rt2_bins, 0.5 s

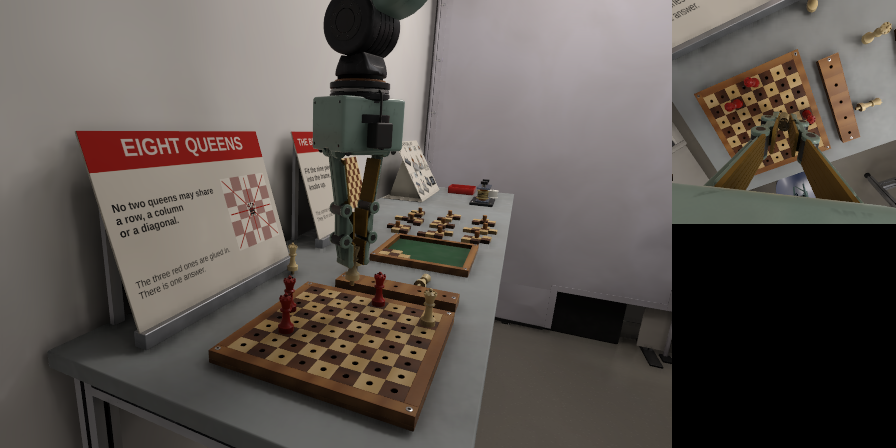R 945 -198 981, -1 -1 -100, -50 -87 1, 18. Camera 716 395 1181, 39 -89 -24, -91 -41 4

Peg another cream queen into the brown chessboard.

0 128 135 100 128 128 128 255
